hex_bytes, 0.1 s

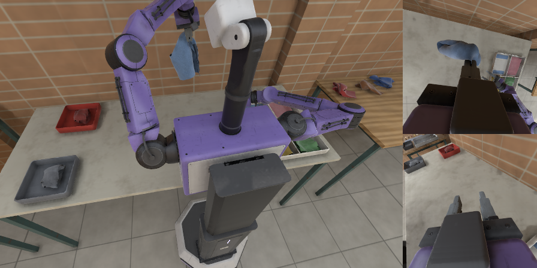R 170 652 808, -89 38 26, 27 0 96, 44. L -45 355 879, 6 91 40, 98 -14 17, 3. Base. Camera 1667, 2 76 65, 100 -3 0

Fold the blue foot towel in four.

800800800800800800891800800800800800800FFF800800800
